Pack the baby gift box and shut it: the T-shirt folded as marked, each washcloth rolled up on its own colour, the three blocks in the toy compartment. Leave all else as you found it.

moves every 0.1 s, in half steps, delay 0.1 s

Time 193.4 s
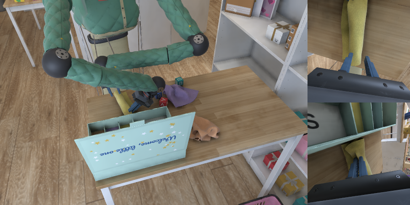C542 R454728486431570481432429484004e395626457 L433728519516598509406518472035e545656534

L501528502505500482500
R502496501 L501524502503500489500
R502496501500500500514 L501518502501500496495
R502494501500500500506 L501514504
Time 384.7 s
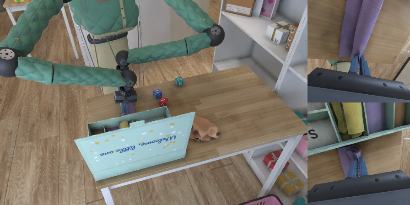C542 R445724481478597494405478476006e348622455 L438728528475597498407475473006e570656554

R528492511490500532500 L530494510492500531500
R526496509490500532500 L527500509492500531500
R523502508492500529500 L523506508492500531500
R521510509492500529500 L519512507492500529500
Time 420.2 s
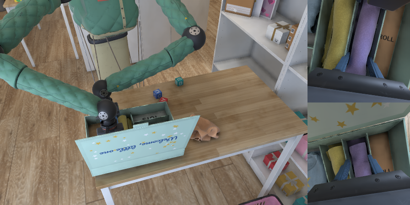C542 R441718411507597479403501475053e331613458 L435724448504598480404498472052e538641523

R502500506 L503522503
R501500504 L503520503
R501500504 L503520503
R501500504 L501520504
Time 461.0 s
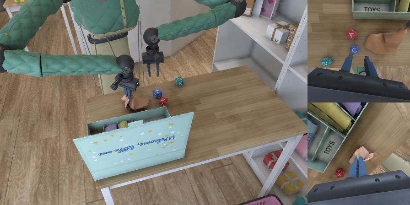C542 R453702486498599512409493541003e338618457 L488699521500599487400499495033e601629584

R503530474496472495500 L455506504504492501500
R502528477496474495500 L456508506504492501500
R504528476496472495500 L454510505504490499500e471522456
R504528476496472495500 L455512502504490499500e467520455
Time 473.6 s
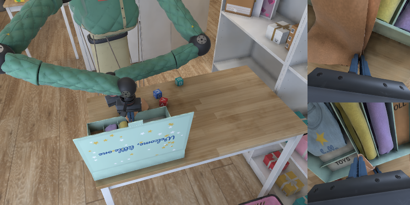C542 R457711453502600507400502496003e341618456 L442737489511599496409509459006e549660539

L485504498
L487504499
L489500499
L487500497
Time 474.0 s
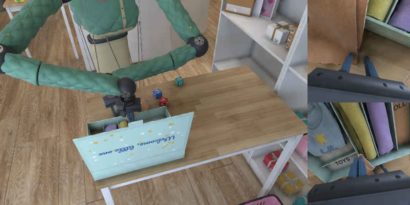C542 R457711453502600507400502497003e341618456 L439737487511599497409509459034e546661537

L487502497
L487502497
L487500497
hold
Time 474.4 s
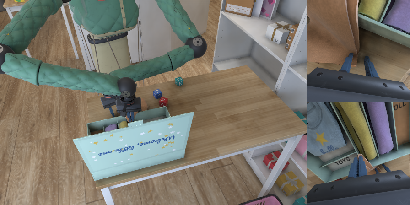C542 R457711453502600507400502496003e341618456 L437737486511599497409509459034e544661536

L497502503
hold
hold
L502486506
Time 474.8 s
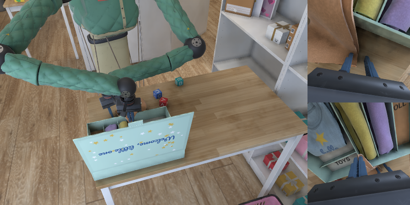C542 R457711453502600507400502497003e341618456 L435737486511599496409509459034e543661536

L502470508
L502468508e507484494
L503474510500500500500
L506484513503496495500
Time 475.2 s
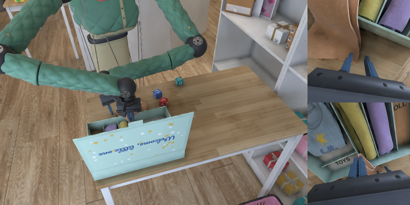C542 R457711453502600507400502497003e341618456 L436732487511599496409509459034e544659535

L507494519506494492500
L507498525506492492500
L509498531506490492500
L510498535508490492500
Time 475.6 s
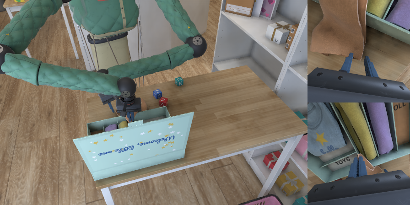C542 R457711453502600507400502496003e341618456 L437731491516599501412515456034e544659535

L510500535508492492500
L506500523
hold
L501498504
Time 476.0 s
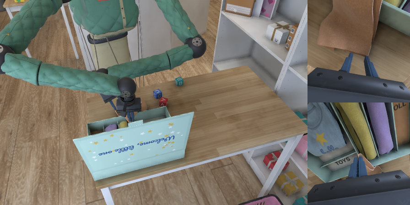C542 R457711453502600507400502497003e341618456 L439731496520598506415520452034e543661535

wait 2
L498496492495502505500
L493496483491504513500
L492496479490504517500
L492494477490504517504
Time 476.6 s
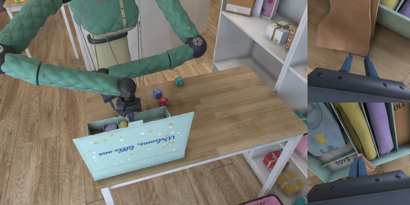C542 R457711453502600507400502497003e341618456 L438731494516599503413516453034e545661536

L492494477490504515500
L492496479490504515500e512498507
L494496487e507498504
Le502498499
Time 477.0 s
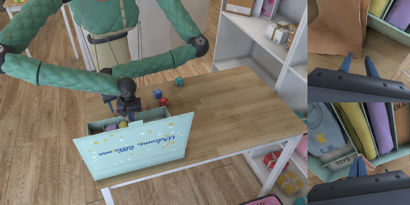C542 R457711453502600507400502497003e341618456 L436731489504600496411502455038e548661539

hold
hold
hold
hold
L501498504501514502500
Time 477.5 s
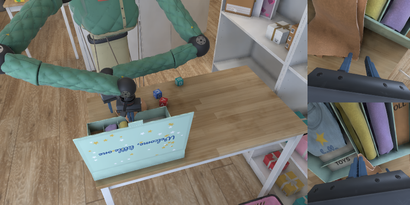C542 R457711453502600507400502497003e341618456 L435731488503600495411500455038e548661539

L504498505504526505500
L505498505504530505500
L504498505504530505500
L504496505504530505500
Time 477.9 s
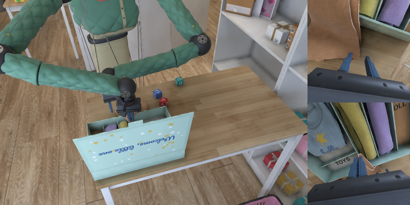C542 R457711453502600507400502497003e341618456 L436731489500600496405499469038e550659539

L504496505503530503500
L502498506503530503500
L500498506504530505500e504484493
L501498504505530505500
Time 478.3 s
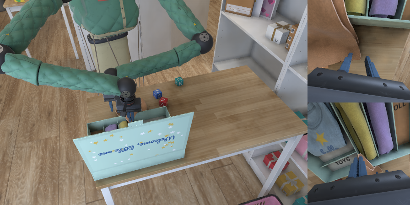C542 R457711453502600507400502497003e341618456 L436731489496600499400496492038e553657539

L503498503505530505500
L503498503504530505500
L501498504504530505497
L501498504503528503507
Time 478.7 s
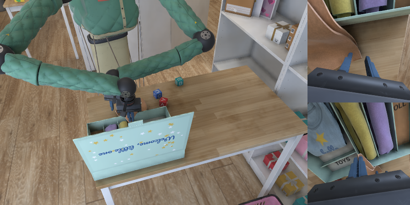C542 R457711453502600507400502497003e341618456 L437731489493600504401492514038e554653538

L501500504503528503500
L501506502503518503500
L501512502
L501518502
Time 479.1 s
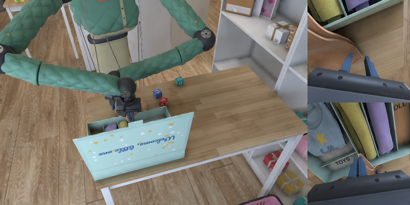C542 R457711453502600507400502496003e341618456 L437732489491599508406489532035e554652538

L501520502
L501514504
Le495498495
hold
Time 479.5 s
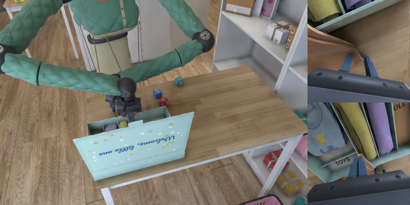C542 R457711453502600507400502497003e341618456 L437736489491599508406489532035e554654538

hold
L506500500500500500490
L514500498500500500490
L520502497500500500490
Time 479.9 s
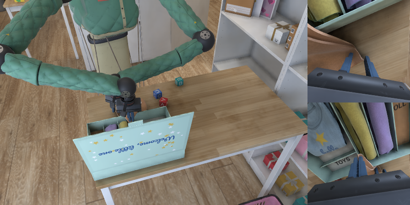C542 R457711453502600507400502496003e341618456 L437736489492599508406490532034e554653538

L518504497500500500490
L513502501500500500490
L505500503500500500492
L502502501500500500493
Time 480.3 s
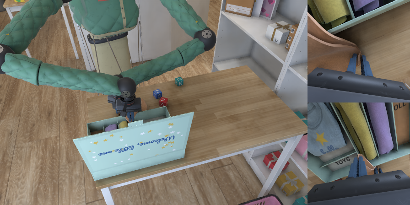C542 R457711453502600507400502497003e341618456 L440736488492599508406490532014e556653539

hold
L501500504
hold
L503500503
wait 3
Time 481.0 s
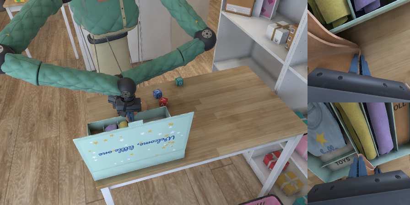C542 R457711453502600507400502497003e341618456 L441736488492599508406490532006e556652539

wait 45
L502488506494494500500
L501476510489490497500
L499468513486488496500
L497466511486488496500
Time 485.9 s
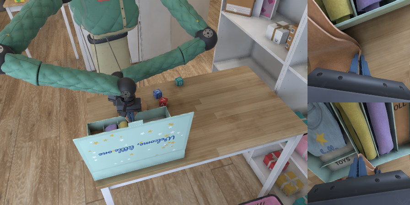C542 R457711453502600507400502497003e341618456 L441734489493600503404492528006e557652540

L498466509486488496500
L498466509486488496500
L498466509487488497500
L498470509489488497500e501490496
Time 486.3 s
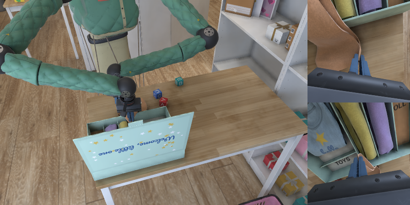C542 R457711453502600507400502497003e341618456 L440727490496600492402498520006e558651540

L500480508493492498500
L499492504
hold
hold
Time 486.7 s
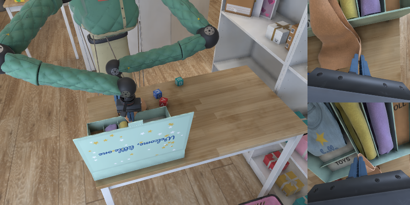C542 R457711453502600507400502496003e341618456 L440724491498599487401500515006e559649539

hold
L501506502505504511500
L500514500513510523500
L502518499516512529500
L499516498516512529500
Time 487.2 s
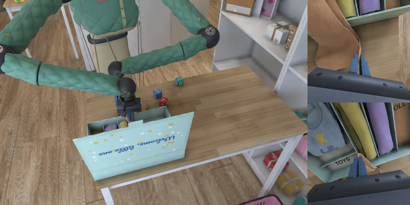C542 R457711453502600507400502496003e341618456 L440726491490599492402491518006e561651542

L499518498516512527500
L497518497516512527500
L498518499516510529500
L499518498516510529495
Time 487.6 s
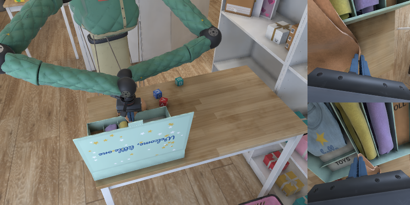C542 R457711453502600507400502497003e341618456 L439730490470595506408469525005e565656549

L499518498514512527500
L498516499514512527503e492530515
L498510501509506518500
L497500503504502505509
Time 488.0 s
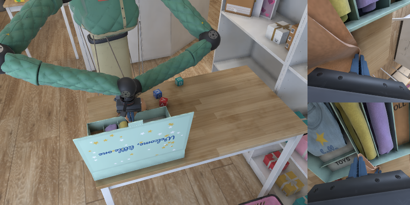C542 R457711453502600507400502497003e341618456 L438734489452585521419448527007e565662554

L495496505
L495496505
hold
hold
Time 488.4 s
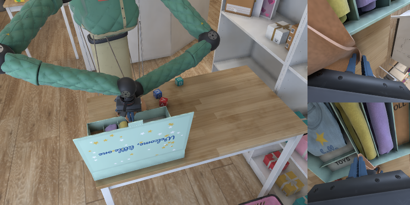C542 R457711453502600507400502496003e341618456 L438734490450584523421445527016e565663554

hold
L505500503500500500492
L509500502500500500492
L509500502500500500492
L505498503500500500494
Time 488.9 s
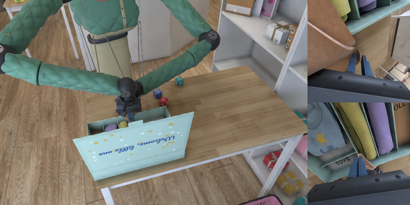C542 R457711453502600507400502496003e341618456 L438734490450584523421445527012e565663554

hold
hold
L501498502
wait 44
L501496504498498499500
